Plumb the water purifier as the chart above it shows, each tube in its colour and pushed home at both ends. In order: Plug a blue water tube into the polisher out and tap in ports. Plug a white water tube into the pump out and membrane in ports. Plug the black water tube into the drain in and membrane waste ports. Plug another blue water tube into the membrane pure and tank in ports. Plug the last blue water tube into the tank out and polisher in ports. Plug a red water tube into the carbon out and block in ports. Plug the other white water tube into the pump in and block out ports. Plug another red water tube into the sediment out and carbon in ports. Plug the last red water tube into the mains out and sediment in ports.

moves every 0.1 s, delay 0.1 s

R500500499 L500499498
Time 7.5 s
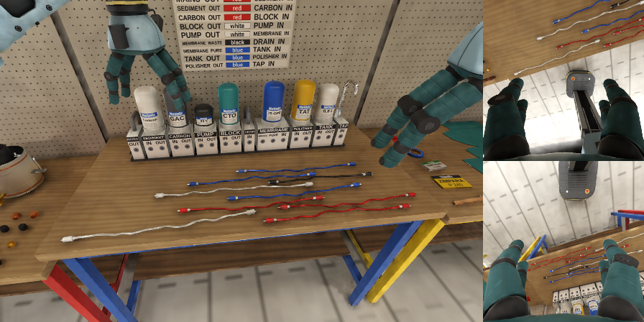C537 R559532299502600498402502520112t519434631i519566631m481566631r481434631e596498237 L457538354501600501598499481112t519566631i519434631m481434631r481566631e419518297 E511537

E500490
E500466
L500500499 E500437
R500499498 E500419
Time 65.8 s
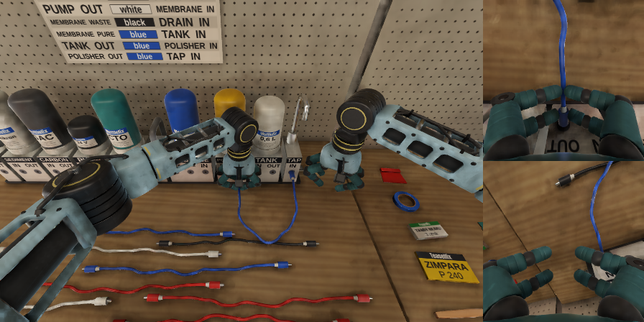C544 R557609342501600500406501534027t519478609i519522609m481522609r481478609e606562285 L498628356499600501400499499001t519508609i519491610m481487608r481513609e443568301 E500545

L499500505r500496498
L499500506t500496497i500506496m500504498r500495497
L499500507
L498500508i500507495m500505497r500494496
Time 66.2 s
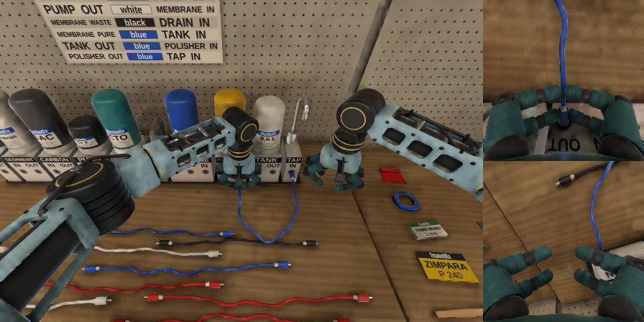C544 R557609342501600500406501534027t519478609i519522609m481522609r481478609e606562286 L498628357499600501400499499001t519508609i519491609m481488608r481513608e444568302 E500545

Lt500496497
hold
hold
hold
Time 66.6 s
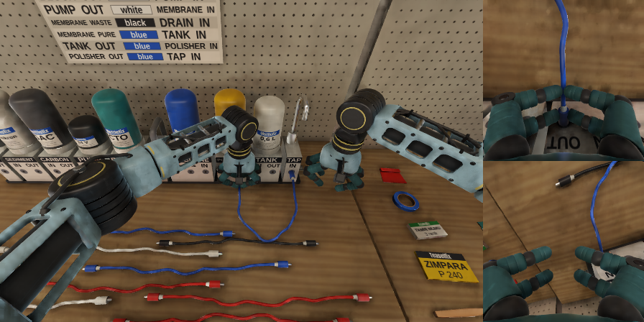C544 R557609342501600500406501534027t519478609i519522609m481522609r481478609e606562286 L498628358499600502400499499001t519508609i519491609m481488607r481512608e445568302 E500545

L499500502
L498500500e500496500
L498500499
R499500500 L498500498
L498500497t500497498i500505497m500502499r500497499
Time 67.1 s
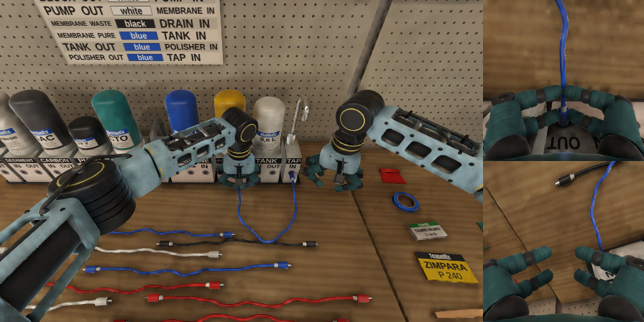C544 R557610342501600500406501534027t519478609i519522609m481522609r481478609e606562285 L498629357499600502400499499001t519508609i519491609m481488607r481512608e444568301 E500545

L498500497
L498500497
hold
hold
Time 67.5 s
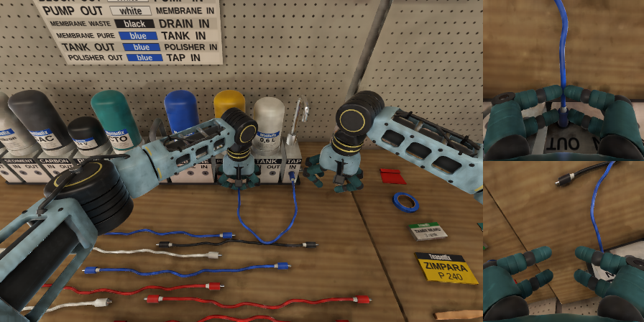C545 R557611341501600500406501534027t519478609i519522609m481522609r481478609e606562284 L497629356499600501400499499001t519508609i519491610m481487607r481513608e443568301 E500545

hold
Lt500498498i500503497
L498499499t500503499i500499498m500499500r500501499
Lt500508500i500493500m500496502r500504501
Lt500510500i500492500m500495502r500505501
Li500492500m500495501r500505501
Lt500504500m500496501
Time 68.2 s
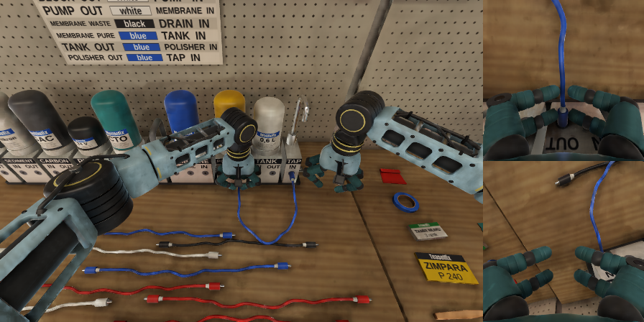C545 R557610341501600500406501534027t519478609i519522609m481522609r481478609e606562284 L497629356499600501400499499012t519514609i519486609m481485609r481515608e443568301 E500545

Li500498500m500498500
hold
R499499498500501499500r500501500 L499495498t500501500i500499500m500499500r500501500
R499499497500504499500 L499488498
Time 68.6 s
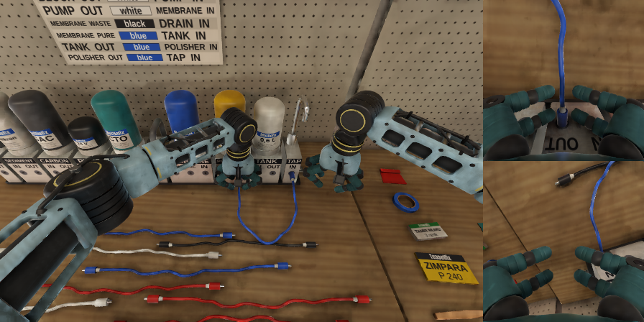C545 R557610341501600500406501534027t519478609i519522609m481522609r481478609e606562284 L497629356499600501400499499020t519518609i519482609m481481609r481518609e443568301 E500545

R498499496500507499500t500501500i500499500m500499500 L499480497500500499500t500502500i500498500m500499500r500502500
R497499494500512499500r500501500 L498475494500499499500
R496500491499515500500t500502499i500498499m500498499r500502499 L495473487500494499500r500501500
R495501489499518500500t500501500i500499500m500499500r500501500 L489475477499488499500
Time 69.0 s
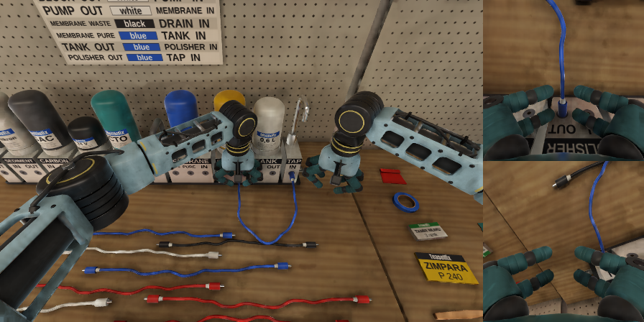C545 R556610340502600499409503542026t519479609i519521609m481521609r481479609e606562284 L497623355499600501400499499024t519520609i519480609m481480609r481520609e442567301 E500545

R493502487499519501500m500499500r500501500 L483480470498482499500
R492503485499520501500 L479485466497479500500
R492503484499519501500 L476490467497478500500
R492503484499517500500 L475495470498478500500e466503493
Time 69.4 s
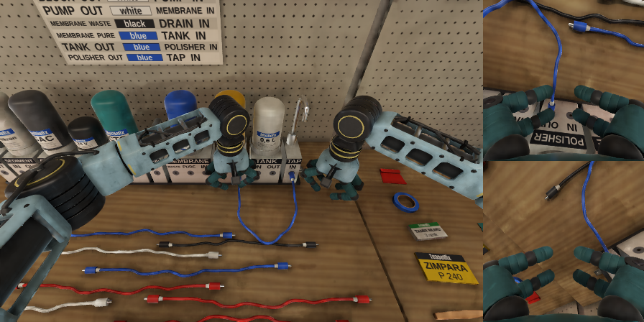C545 R554611336501600498420502560024t519480609i519520609m481520609r481480609e607563284 L493616346500600500402500480024t519520609i519480609m481480609r481520609e432566300 E500545

R492503485500516500500 L473498473499479500500
R492503485500515500500 L470499474499480500500
R491503484500514500500 L467499475499480500500
R491504484500513500500 L464500475499481500500
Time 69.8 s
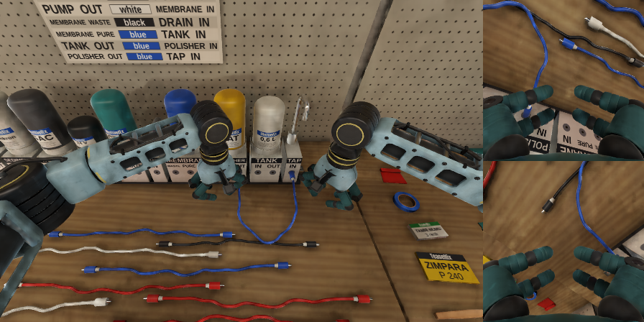C545 R551612331501600498433502574024t519480609i519520609m481520609r481480609e608564282 L484615338500600500409500458024t519520609i519480609m481480609r481520609e421567298 E500545

R490505484500513500500 L462501476499481500500t500499500i500501500
R490505484500512500500 L459501477499481500500
R490505484500512500500t500501500i500499500m500499500r500501500 L458501479499480500500
R490506483499511500500 L457501480499480500500
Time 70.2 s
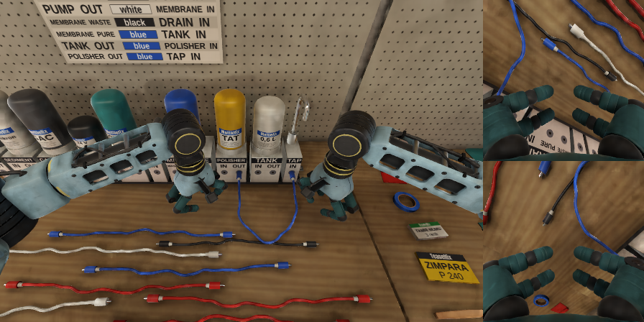C545 R548613326501600498444502583024t519480609i519520609m481520609r481480609e609565282 L472615330501600500420501440023t519520609i519480609m481480609r481520609e409568292 E500545

R490507483499512500500 L458502480499481500500r500499500
R490508483500511500500e500502499 L458504480499481500500
R491507484500512500500 L459505480499481500500
R491507484500512500500 L458505482499481501500
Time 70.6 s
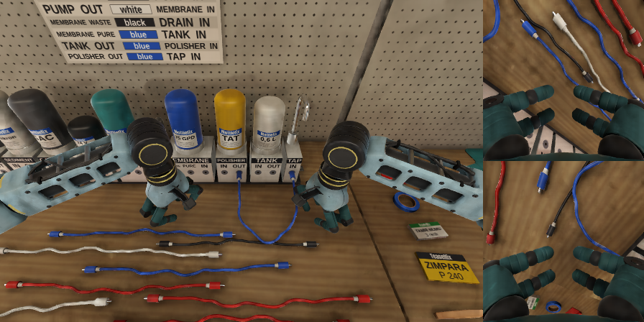C545 R545616321500600497455502589022t519481609i519519609m481519609r481481609e609567281 L459616324502600500434501425022t519519609i519481609m481480609r481519609e397569283 E500545

R491508484500512500500 L458505483499481501500m500501500
R491508485500512500500 L458505484499482501500
R491509485500512500500 L459506483499482500500
R491508486500512500500 L460507484499482500500
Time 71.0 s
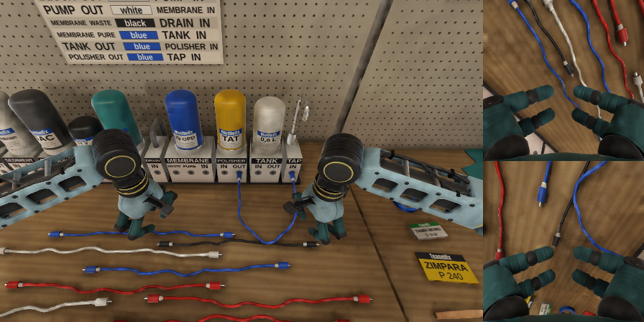C544 R542619317500600497467502594022t519481609i519519609m481519609r481481609e609568281 L446618319501600499451500413022t519519609i519481609m481481609r481519609e387567273 E500545

R491509485500512500500 L461510485499482500500
R491509486500512500500 L462512486500482500500
R491510487500512501500 L462514486500482501500
R491511488500512501500 L460516487500482501500
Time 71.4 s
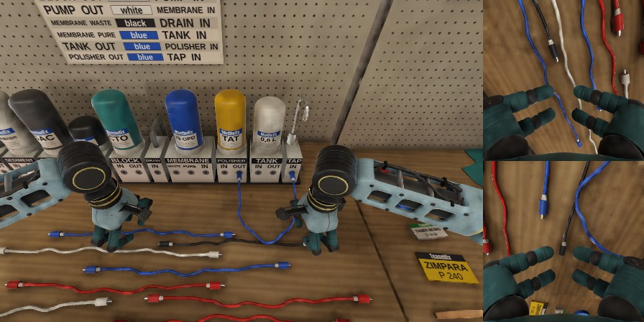C544 R539622313500600498480502598022t519481609i519519609m481519609r481481609e608570281 L433621314502600499470500405022t519519609i519481609m481481609r481519609e380564261 E500545

R491513487500512500500m500499500 L458518488500482500500t500499500
R492513487500511500500 L457519489500482500500
R493512488500510500500 L460518490500483500500
R494511490500509500500 L468514492500486500500
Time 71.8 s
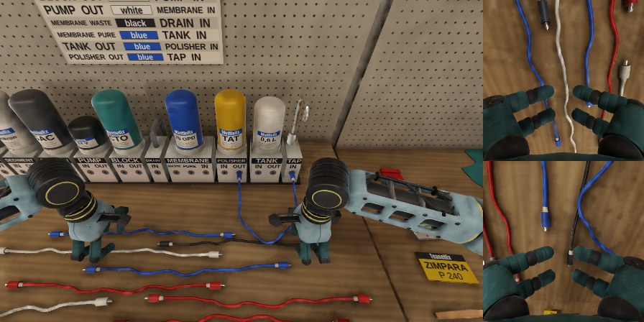C544 R536626309499600498495502600022t519481609i519519609m481519609r481481609e607573281 L419628310502600500492500400021t519519609i519481609m481481609r481519609e375559249 E500545

R496508493 L479509493500490500500
R498504495500504500500 L489504496
L495502498500498501500
R500500498 L499500499
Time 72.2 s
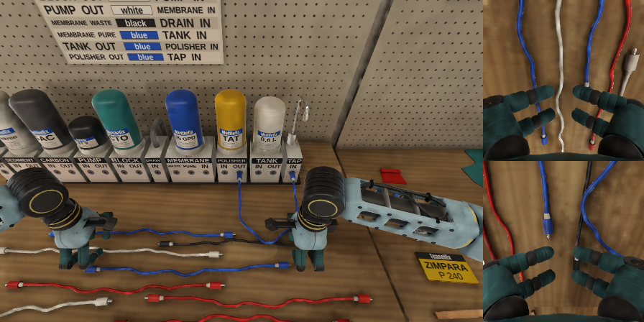C544 R534628307499600497500503600022t519481609i519519609m481518609r481481609e606574281 L413630309502600500500500400021t519518609i519481609m481481609r481519609e375557246 E500545

hold
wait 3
R501500500
L502499499
hold
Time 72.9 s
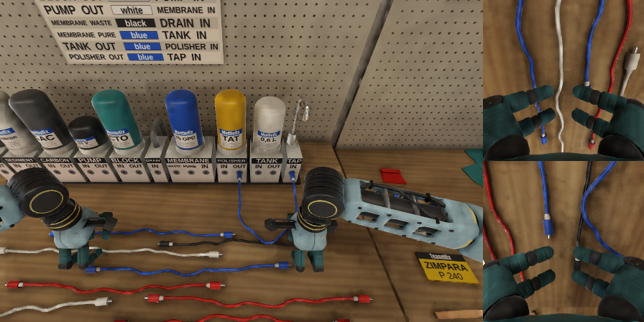C544 R534628307499600497501503600022t519481609i519519609m481518609r481481609e606574281 L413630309502600500500500400021t519518609i519481609m481481609r481519609e375557246 E500545

R501500499
hold
hold
B500503500
B500511500
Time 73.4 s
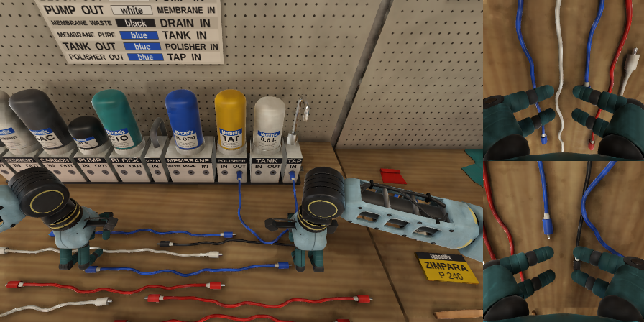C544 R534628307499600497501503600022t519481609i519519609m481518609r481481609e606574281 L413630309502600500500500400021t519518609i519481609m481481609r481519609e374557246 E500545

B500523500
B500536500
B500546500
B500553500
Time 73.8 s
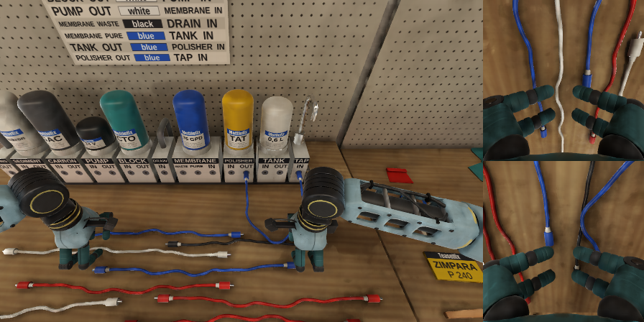C544 R533629307499600497500503600022t519481609i519519609m481518609r481481609e604574281 L412630309501600500500500400021t519518609i519481609m481481609r481519609e373557246 E500545

B500558499
B500560499
B501559500
B501555500
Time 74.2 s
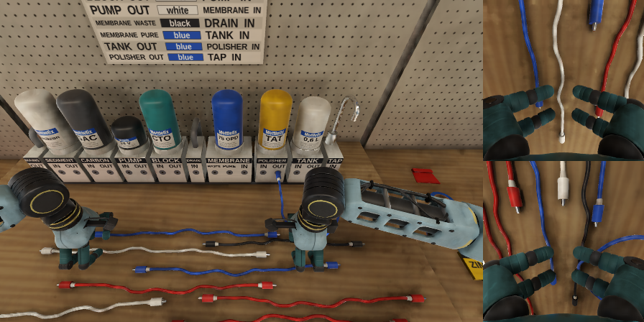C544 R534628307499600497501503600022t519481609i519519609m481518609r481481609e606574281 L413630309502600500500500400021t519518609i519481609m481481609r481519609e375557246 E500545

B500549500
B500540500
B500528500
B500516500
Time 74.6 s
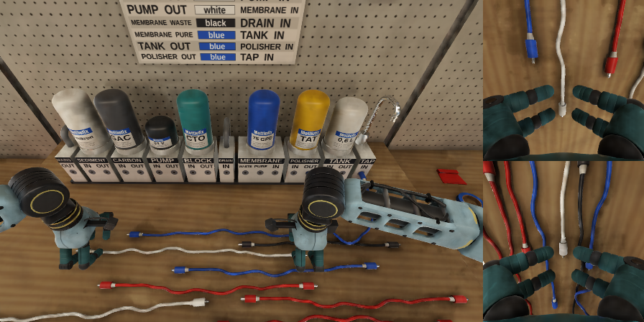C544 R535628307500600497501503600022t519481609i519519609m481518609r481481609e608574281 L414631309502600499500499400021t519518609i519481609m481481609r481519609e376557246 E500545

hold
hold
hold
hold
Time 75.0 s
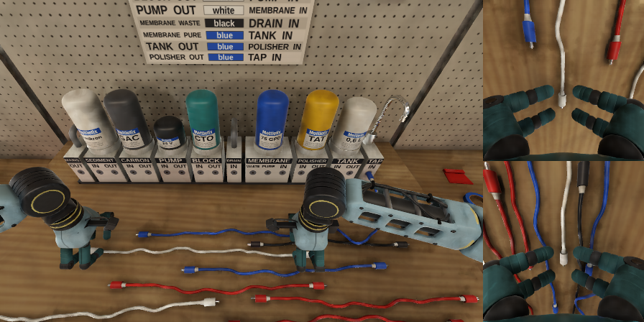C544 R535629307499600497501503600022t519481609i519519609m481518609r481481609e607574281 L414630309502600500500500400021t519518609i519481609m481481609r481519609e375557246 E500545

hold
hold
hold
hold
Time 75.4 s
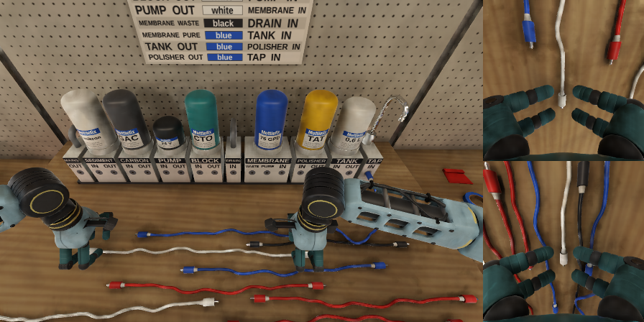C544 R535628307499600497501503600022t519481609i519519609m481518609r481481609e607574281 L413631309502600499500499400021t519518609i519481609m481481609r481519609e375557246 E500545

R501502498 L501501500
R501505498 L500504501
R500509498 L499508501
R499512498500500501500 L499510501
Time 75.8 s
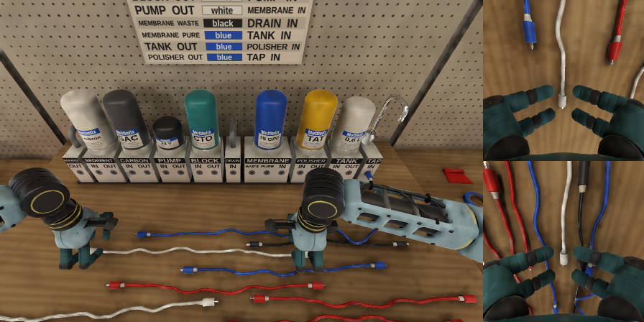C544 R534629307499600497501503600022t519481609i519519609m481518609r481481609e606575281 L413631309502600499500499400021t519518609i519481609m481481609r481519609e375558246 E500545

R499514498 L499512501
R499514498501501501500 L499514501
R500515498 L499515500
R500514499 L500515499
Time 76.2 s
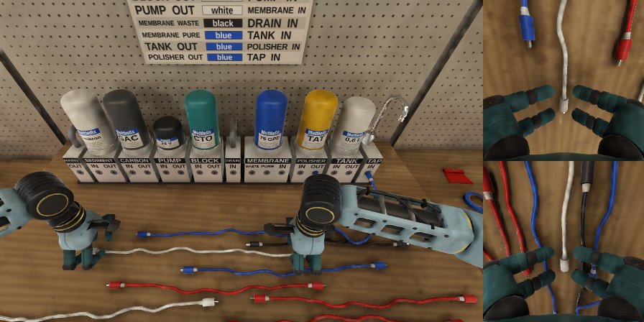C544 R534633307499600497501503600022t519481609i519519609m481518609r481481609e606576280 L413635310502600499500499400021t519518609i519481609m481481609r481519609e375559247 E500545

R501515500 L501514499
R500514500 L501512499
R500513500 L501510499
R500510499 L501507499
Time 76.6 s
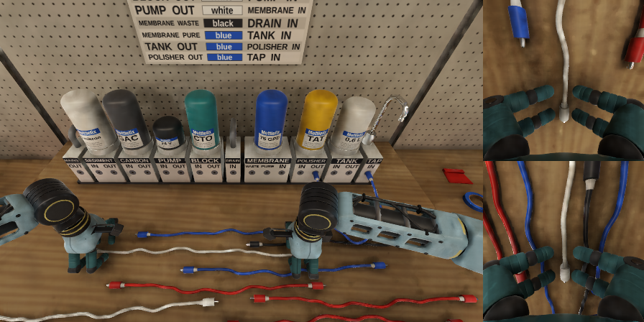C544 R534638307498600498501502600022t519481609i519519609m481518609r481481609e606578280 L413640310502600499500499400021t519518609i519481609m481481609r481519609e375561248 E500545

L501504499
L501502499
R501501499
Lr500499500
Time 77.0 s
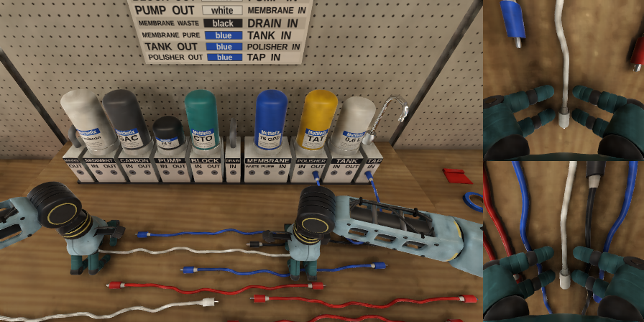C544 R534640307498600498501502600022t519481609i519519609m481518609r481481609e605579279 L413641310502600500500500400021t519518609i519481609m481481609r481519609e376561249 E500545

Li500501500
Rr500500501
Rt500500501
Rm500500501 L500501499
R502502500 L500502498
Rr500500501
Rt500505500i500496500m500495500r500505500 Lt500495500i500505500m500505500r500495500
hold
Rt500505500i500496500m500495500r500505500
